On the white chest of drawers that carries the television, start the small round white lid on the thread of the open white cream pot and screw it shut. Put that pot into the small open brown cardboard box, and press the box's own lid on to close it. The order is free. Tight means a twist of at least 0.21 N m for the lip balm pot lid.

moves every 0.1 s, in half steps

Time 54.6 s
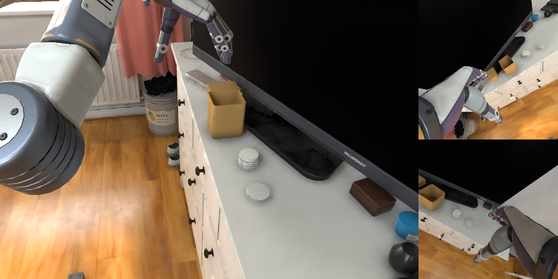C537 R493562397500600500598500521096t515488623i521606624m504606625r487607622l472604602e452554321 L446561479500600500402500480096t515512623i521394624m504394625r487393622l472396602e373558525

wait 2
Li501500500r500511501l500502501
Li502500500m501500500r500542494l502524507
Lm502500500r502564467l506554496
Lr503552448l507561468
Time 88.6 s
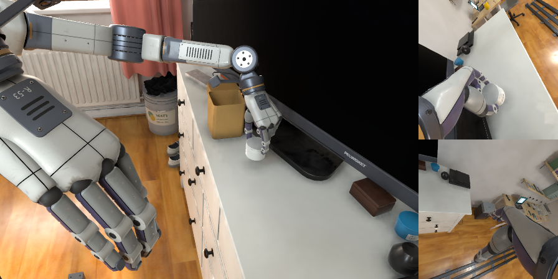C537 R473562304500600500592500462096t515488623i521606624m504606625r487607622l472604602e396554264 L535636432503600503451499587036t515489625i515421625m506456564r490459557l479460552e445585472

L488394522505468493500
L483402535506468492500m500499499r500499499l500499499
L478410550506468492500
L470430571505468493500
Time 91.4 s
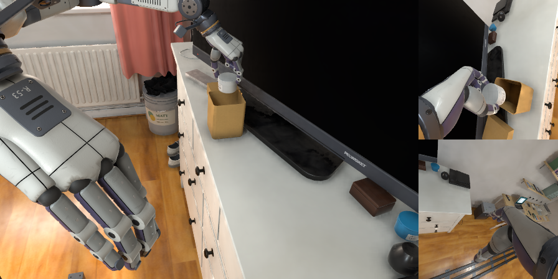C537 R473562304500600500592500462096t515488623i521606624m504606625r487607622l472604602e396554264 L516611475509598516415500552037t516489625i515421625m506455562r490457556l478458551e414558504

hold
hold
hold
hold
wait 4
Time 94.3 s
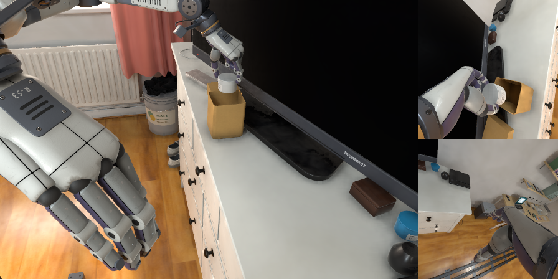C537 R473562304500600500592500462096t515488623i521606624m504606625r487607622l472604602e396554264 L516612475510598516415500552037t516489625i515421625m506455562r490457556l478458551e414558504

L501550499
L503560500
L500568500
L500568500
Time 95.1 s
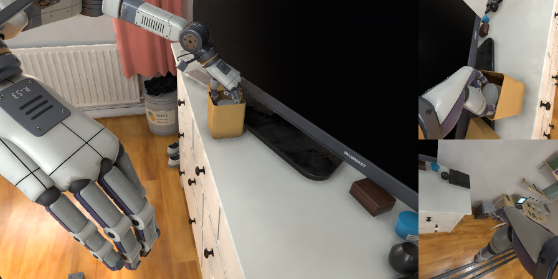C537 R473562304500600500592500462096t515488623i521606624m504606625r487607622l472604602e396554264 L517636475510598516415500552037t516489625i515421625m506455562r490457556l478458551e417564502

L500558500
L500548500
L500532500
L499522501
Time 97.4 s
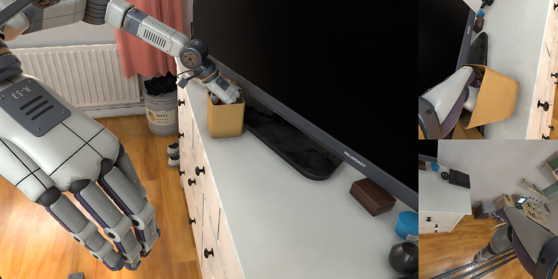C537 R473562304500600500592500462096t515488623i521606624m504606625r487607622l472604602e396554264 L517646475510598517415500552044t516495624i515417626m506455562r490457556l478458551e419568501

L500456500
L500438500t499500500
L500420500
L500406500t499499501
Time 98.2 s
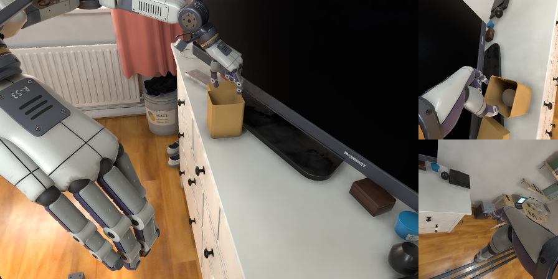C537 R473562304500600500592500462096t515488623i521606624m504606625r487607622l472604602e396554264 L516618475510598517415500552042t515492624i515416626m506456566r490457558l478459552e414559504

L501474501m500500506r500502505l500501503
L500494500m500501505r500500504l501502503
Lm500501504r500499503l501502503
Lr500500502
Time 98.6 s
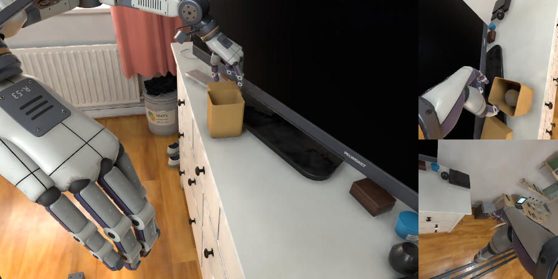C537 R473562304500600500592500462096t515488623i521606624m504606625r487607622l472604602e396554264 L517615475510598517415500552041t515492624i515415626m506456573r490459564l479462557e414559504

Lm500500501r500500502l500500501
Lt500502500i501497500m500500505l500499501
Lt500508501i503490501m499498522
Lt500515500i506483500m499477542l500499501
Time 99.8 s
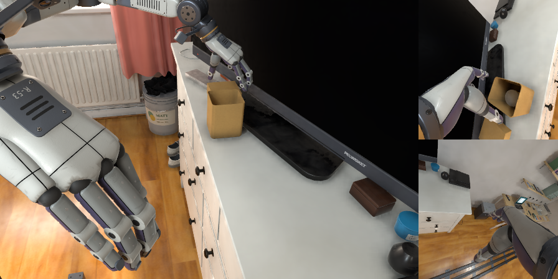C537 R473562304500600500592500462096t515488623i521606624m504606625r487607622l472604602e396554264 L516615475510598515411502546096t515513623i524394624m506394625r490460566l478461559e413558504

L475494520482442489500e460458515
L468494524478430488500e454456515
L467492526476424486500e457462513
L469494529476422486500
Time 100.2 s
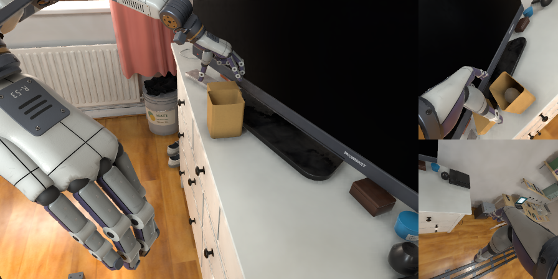C537 R473562304500600500592500462096t515488623i521606624m504606625r487607622l472604602e396554264 L510614480513599507401513501096t515513623i524394624m506394625r490460566l478461559e406550507

L476498536476420486500
L481502547478416485500
L486506562479414484500
L492510568479414484500
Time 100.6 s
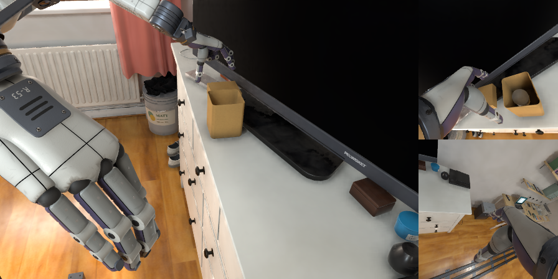C537 R473562304500600500592500462096t515488623i521606624m504606625r487607622l472604602e396554264 L507614489521598502416519449096t515513623i524394624m506394625r490460566l478461559e402548507

L496512572481414485500
L497514573481416485500
L499516572484416485500
L500522568482416487500
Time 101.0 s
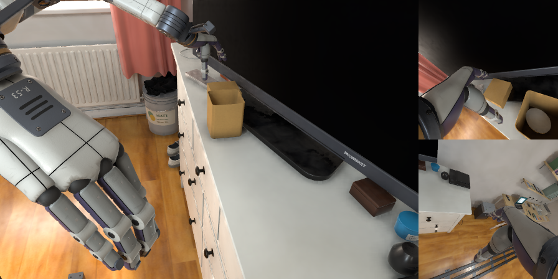C537 R473562304500600500592500462096t515488623i521606624m504606625r487607622l472604602e396554264 L506616503529595504458517411096t515513623i524394624m506394625r490460566l478461559e405551507

L509536563479414489500
L519550556476416492500
L522556545478426494500
L521552535480438496500
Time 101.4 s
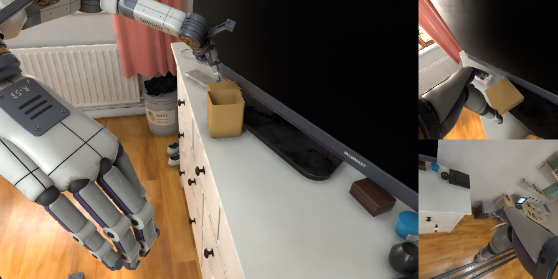C537 R473562304500600500592500462096t515488623i521606624m504606625r487607622l472604602e396554264 L510625513532595506509504400096t515513623i524394624m506394625r490460566l478461559e416562503

L515532522487462498500
L505516509
hold
hold
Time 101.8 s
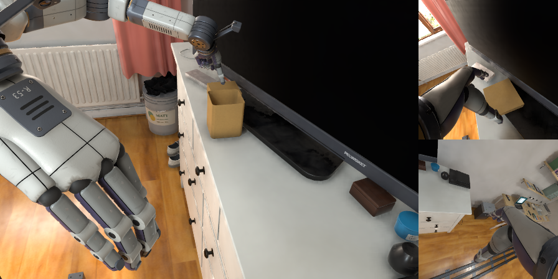C537 R473562304500600500592500462096t515488623i521606624m504606625r487607622l472604602e396554264 L511628515532595506521499402096t515513623i524394624m506394625r490460566l478461559e420566500

hold
hold
hold
hold
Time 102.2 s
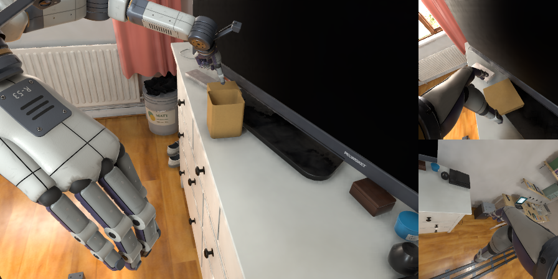C537 R473562304500600500592500462096t515488623i521606624m504606625r487607622l472604602e396554264 L511628515532595506521499402096t515513623i524394624m506394625r490460566l478461559e420566500

hold
hold
hold
L507510502
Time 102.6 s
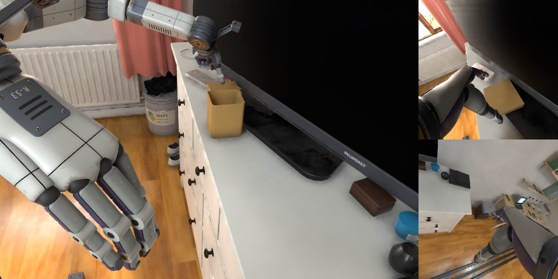C537 R473562304500600500592500462096t515488623i521606624m504606625r487607622l472604602e396554264 L511628515532595506521500402096t515513623i524394624m506394625r490460566l478461559e420566500

L515522505
L523536504
L524544505503500500500
L523546504
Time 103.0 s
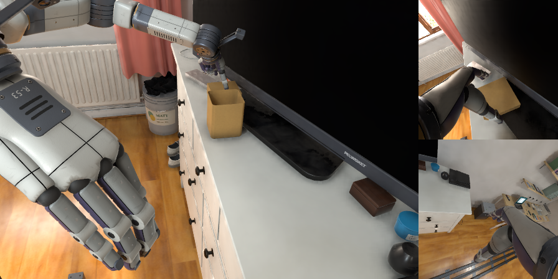C537 R473562304500600500592500462096t515488623i521606624m504606625r487607622l472604602e396554264 L515635516531595507520500402096t515513623i524394624m506394625r490460566l478461559e423570498

L515540505
L508534503
L504530502
L503524500
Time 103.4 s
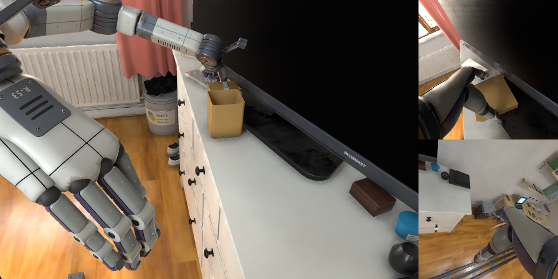C537 R473562304500600500592500462096t515488623i521606624m504606625r487607622l472604602e396554264 L516642516532595507520501402096t515513623i524394624m506394625r490460566l478461559e426574495

L501518499
L500510500
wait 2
L500500500
hold
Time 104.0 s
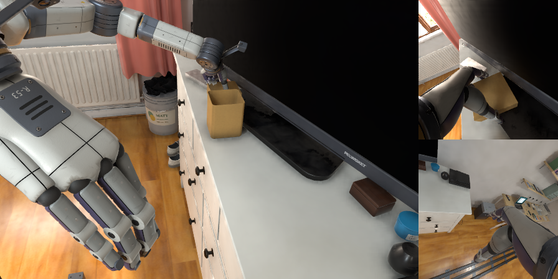C537 R473562304500600500592500462096t515488623i521606624m504606625r487607622l472604602e396554264 L517643516532595507520501402096t515513623i524394624m506394625r490460566l478461559e427575495

Lt500488501i500512501m500512500
hold
Lt500492501i500504500m500501500
Lt500488505i499502502m500500501r500500499
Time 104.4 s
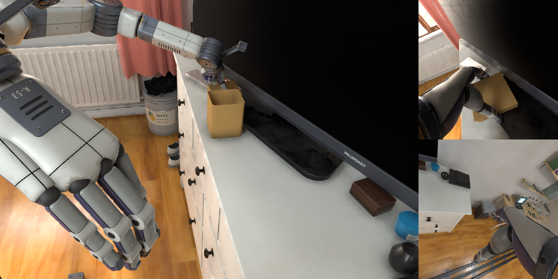C537 R473562304500600500592500462096t515488623i521606624m504606625r487607622l472604602e396554264 L517643516532595507520501402094t515509622i524401625m506400625r490460566l478461559e427575495

Lt500477506i499508503m500507501r500500497l501500497
Lt500471504i499517504m500515501
Lr500500497
Li499518503m500516500r500500497l501500498
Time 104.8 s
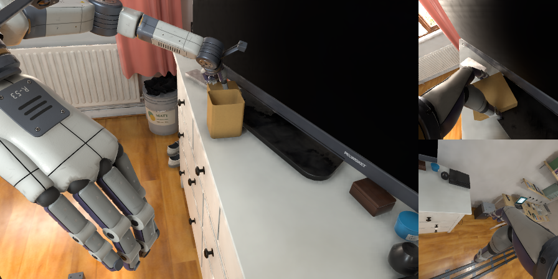C537 R473562304500600500592500462096t515488623i521606624m504606625r487607622l472604602e396554264 L516643516532595507520501402091t515505625i524399626m506399626r490460562l479461556e427575495

Lm500515500l500500498
Lr500500497l500500498
Lt501472503r500500497l500500498
L500500500
L500488500r500499498l500499498
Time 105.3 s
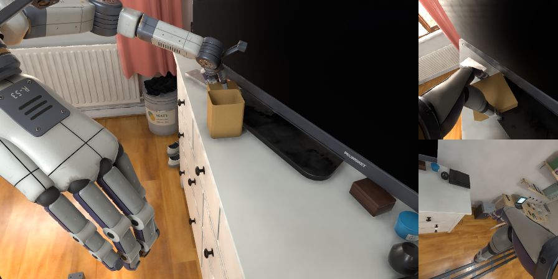C537 R473562304500600500592500462096t515488623i521606624m504606625r487607622l472604602e396554264 L516643516532595507521501402091t515506625i524400626m506400626r491460559l479461553e427575495

L497472500
L494446497
L489424494r499499499l500499499
L486404491
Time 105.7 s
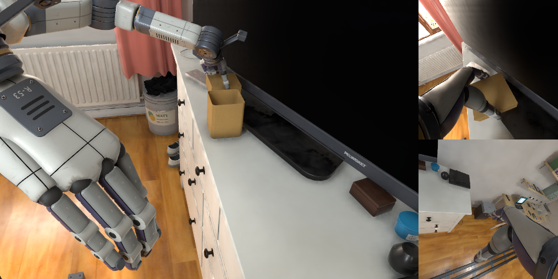C537 R473562304500600500592500462096t515488623i521606624m504606625r487607622l472604602e396554264 L515632516532595507521501402091t515506625i524400626m506400626r490459557l478459552e425571497

L483394488
L484392477r500498499l500499499
L489398461500500503500
L498418436503502506500
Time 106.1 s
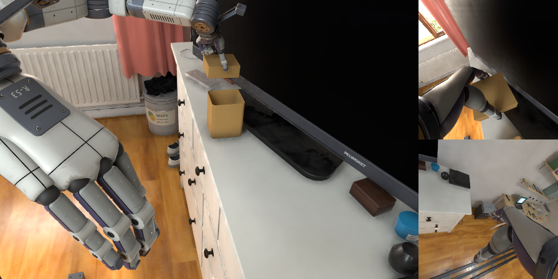C537 R473562304500600500592500462096t515488623i521606624m504606625r487607622l472604602e396554264 L513615512531595507520501402091t515506625i524400626m506400626r490458556l478458551e421566500

L508442411505502509500e539510475
L517474389508502512500
L523494381509502513500
L524508376509504513500
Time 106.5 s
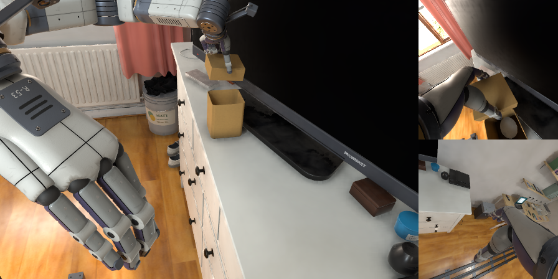C537 R473562304500600500592500462096t515488623i521606624m504606625r487607622l472604602e396554264 L515607490524596512519507402091t515506625i524400626m506400626r490457556l478458551e430569493

L524510379509504513500
L519508395510502510500e563502436
L514506418507500507500e550472451
L507502452504500504500e529466473
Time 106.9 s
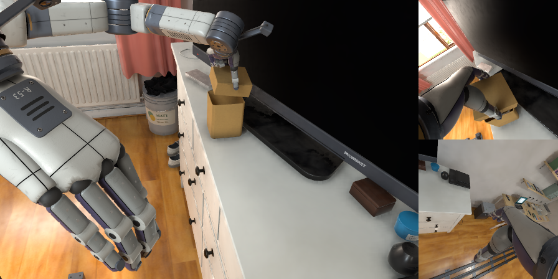C537 R473562304500600500592500462096t515488623i521606624m504606625r487607622l472604602e396554264 L519609472518597517517514402091t515506625i524400626m506400626r490457556l478458551e442571482

Le512484489
hold
hold
hold
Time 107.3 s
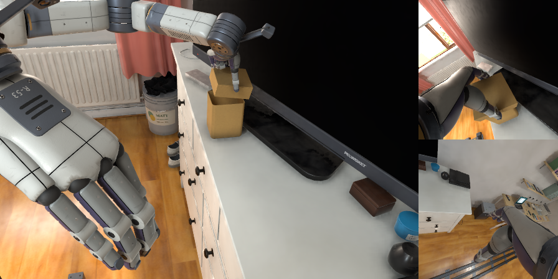C537 R473562304500600500592500462096t515488623i521606624m504606625r487607622l472604602e396554264 L519609471518597517516514402091t515506625i524400626m506400626r490457556l478458551e443569480

hold
Lt500473503
hold
hold
hold
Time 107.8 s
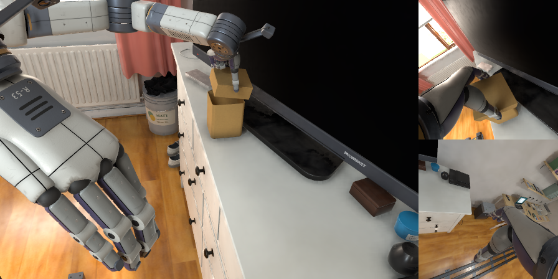C537 R473562304500600500592500462096t515488623i521606624m504606625r487607622l472604602e396554264 L519609471518597517516514402091t515506625i524400626m506400626r490457556l478458551e443569480

hold
L500516500500500497500
L500532497502502496500
L499542499
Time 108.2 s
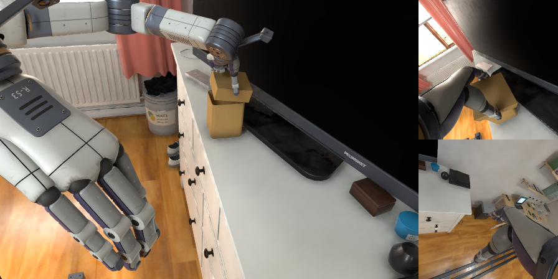C537 R473562304500600500592500462096t515488623i521606624m504606625r487607622l472604602e396554264 L519613471520597517516514402091t515506625i524400626m506400626r490457556l478458551e443570481

L500536500
L499524501
L497510503t502473503
L488500508
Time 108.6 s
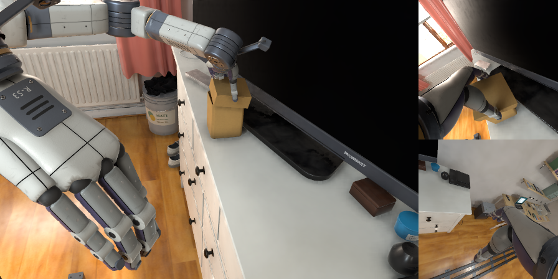C537 R473562304500600500592500462096t515488623i521606624m504606625r487607622l472604602e396554264 L518617471520596518516515402091t515506625i524400626m506400626r490457556l478458551e443571481

L478500515499500499500
L475506517492500491500
L478512518486500483500
L481516515482500478500
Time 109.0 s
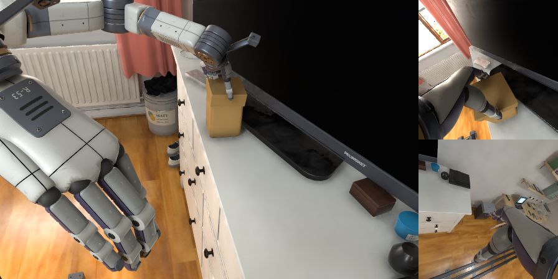C537 R473562304500600500592500462096t515488623i521606624m504606625r487607622l472604602e396554264 L515618474527596512516508402091t516506625i524400626m506400626r490457556l478458551e438571486

L484520512484500480500
L491522505489498488500
L497522503
L501516499
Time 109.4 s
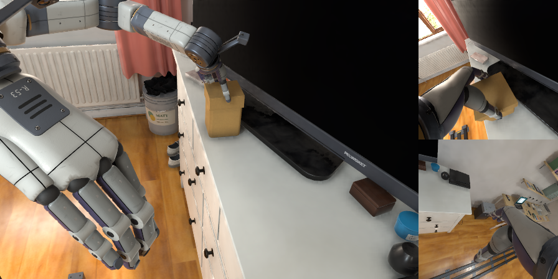C537 R473562304500600500592500462096t515488623i521606624m504606625r487607622l472604602e396554264 L513622475534594507518501402091t516506625i524400626m506400626r490457556l478458551e433570491

hold
Lt499473503i499517502
hold
hold
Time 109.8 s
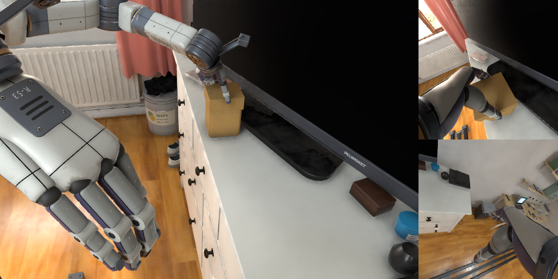C537 R473562304500600500592500462096t515488623i521606624m504606625r487607622l472604602e396554264 L513622475534594507518501402090t515506625i524401626m506400626r490457556l478458551e433570491

L500500500
L500502500
L503512497
L504524496
L506530495
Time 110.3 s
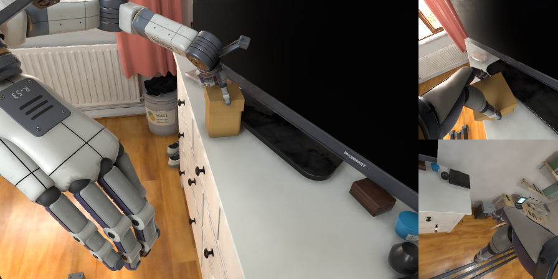C537 R473562304500600500592500462096t515488623i521606624m504606625r487607622l472604602e396554264 L514624474533594507518501402090t515506625i524401626m507400626r490457556l478458551e433571490

L507528496
L506524497t502473503
L503524497
L503524497
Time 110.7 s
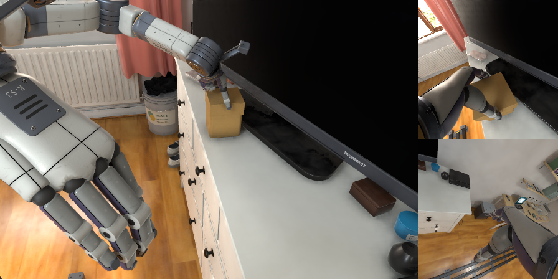C537 R472561304500600500592500462096t515488623i521606624m504606625r487607622l472604602e396554264 L514627474534594507518501402091t515506625i524400626m507400626r490457556l478458551e434572490

L506522497499502501500
L506522497
Lt500470502i498515502m499513500
hold
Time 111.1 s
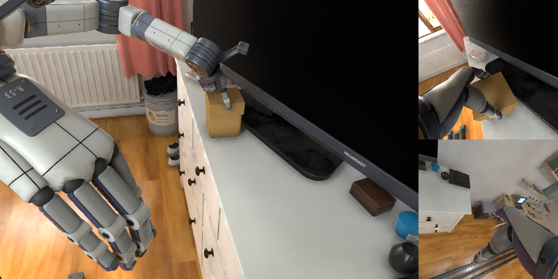C537 R472561304500600500592500462096t515488623i521606624m504606625r487607622l472604602e396554264 L514627474535593507517501402091t516505625i525400626m507400625r490457556l478458551e434572490

hold
hold
L503512500499500501500t500487502i499508502m499508501
L500506500t500501500i500501500m500501500
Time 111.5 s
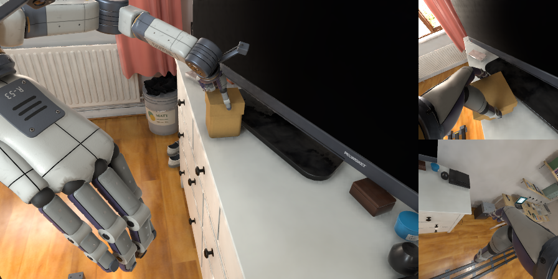C537 R472562304500600500592500462096t515488623i521606624m504606625r487607622l472604602e396554264 L514627474535593507517501401091t516504625i525398625m507398625r490457556l478458551e434572490

L500504500500500500500t500503499i500498500m500498500
L500500500t500503499i500498500m500496500
L497486500i500498500
L494466500i500499499m500497500
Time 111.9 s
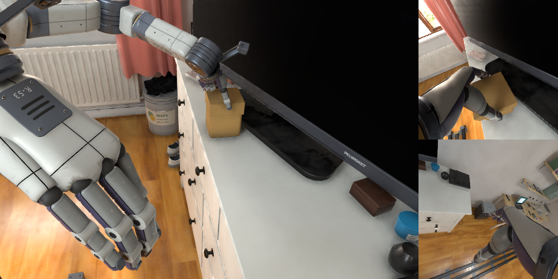C537 R473562304500600500592500462096t515488623i521606624m504606625r487607622l472604602e396554264 L514626474535593507517501401096t516508624i525395625m507395625r490457556l478458551e433572490

L487446498t500502500i500498499r500500501l500500501
L480432496t499503499i499498499r500500503l500502504
L458424493t499503499i499497499m499500500r500501504l500501503
L437422488r500502507l500501504
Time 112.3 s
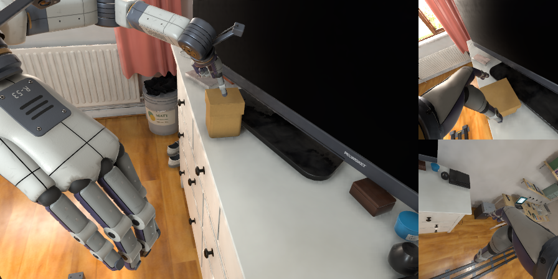C537 R473562304500600500592500462096t515488623i521606624m504606625r487607622l472604602e396554264 L509613473535593507517501401096t515511623i524396625m507394625r490458559l478459554e431569493

L430430486
L437442488t500501500r500500503l501502504
L447454490r500500502e477474519
Re497498500 L456460491499500501500r500500502l501501503e480468516
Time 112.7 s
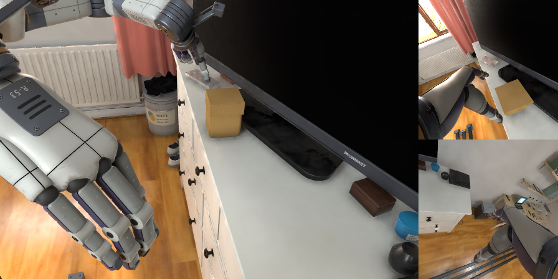C537 R473561304500600500592500462096t515488623i521606624m504606625r487607622l472604602e396554264 L497602470535593507517501401096t515512623i524395625m506394625r490459564l478461558e425564497

Re497498500 L468472492e485466511
L476480495r500501501
L480484496
L480486496
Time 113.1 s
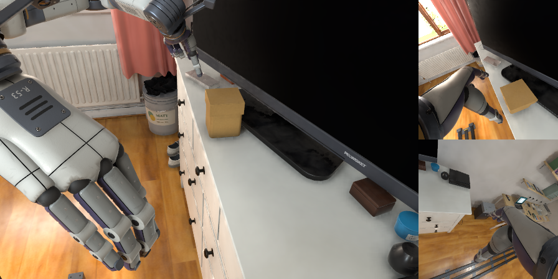C537 R473562304500600500592500462096t515488623i521606624m504606625r487607622l472604602e396554264 L492598469535593506517500401096t515512623i524395625m506394625r490460566l479461559e423560499

L483484497
L486488497
hold
L496498498
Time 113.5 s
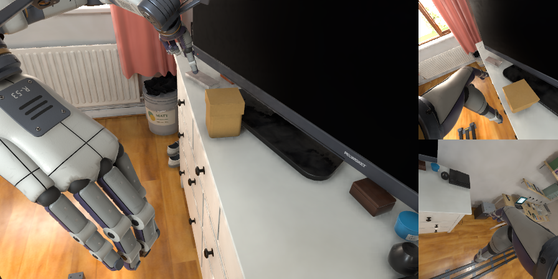C537 R473562304500600500592500462096t515488623i521606624m504606625r487607622l472604602e396554264 L490596469535593506517500401096t515512623i524395625m506394625r490460566l479461559e421557500

hold
L500500500
hold
hold
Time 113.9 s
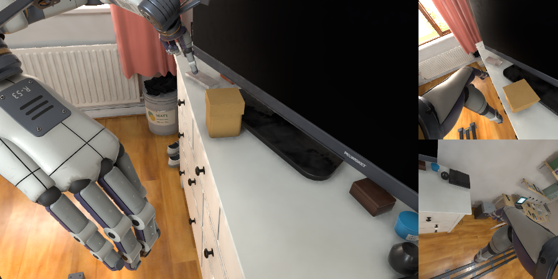C537 R473562304500600500592500462096t515488623i521606624m504606625r487607622l472604602e396554264 L490596469535594506517500401096t515512623i524395625m506394625r490460566l479461559e421557500

hold
hold
hold
hold
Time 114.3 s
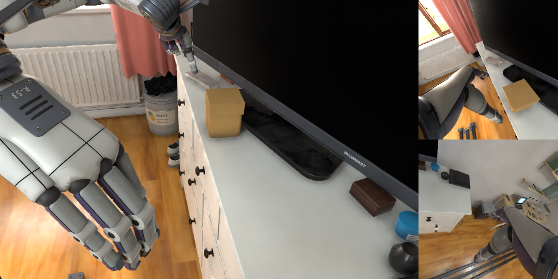C537 R473562304500600500592500462096t515488623i521606624m504606625r487607622l472604602e396554264 L490596469535594506517500401096t515512623i524395625m506394625r490460566l479461559e421557500

hold
hold
hold
hold
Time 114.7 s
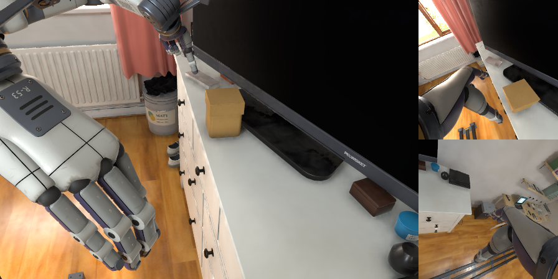C537 R473562304500600500592500462096t515488623i521606624m504606625r487607622l472604602e396554264 L490596469535594506517500401096t515512623i524395625m506394625r490460566l479461559e421557500

done
